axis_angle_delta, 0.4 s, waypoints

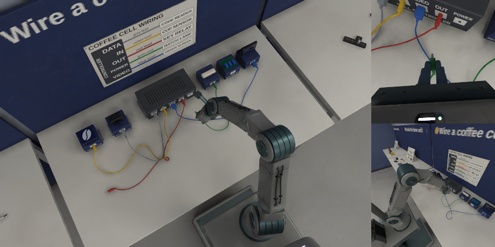R 597 -22 76, 36 18 -92, 44 -90 0, 10. Base. Camera 122 313 1441, 32 -17 -93, -49 -87 -1

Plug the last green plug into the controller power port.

position: 5.5 -1.7 -2.2; rotation: 0.00 0.01 -1.00 25.7; gripper: 0.0
base: 0.0 0.0 0.0
